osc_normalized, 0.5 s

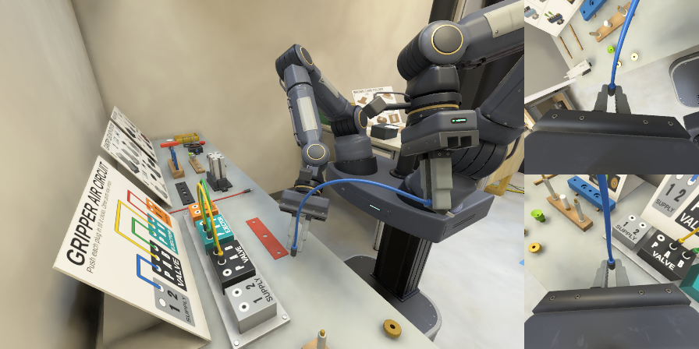R 526 127 87, 56 45 -69, 71 -70 12, 13. L 406 318 271, 21 40 -89, -49 -74 -45, 12. Base. Camera 772 477 468, -40 -81 -42, -89 45 -4

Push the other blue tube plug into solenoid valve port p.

[0.225, -0.069, 0.152, 0.084, -0.042, -0.412, 0.99, 0.324, -0.108, -0.140, -0.022, -0.510, 0.211, 1.00, 0.000, 0.000, 0.000]
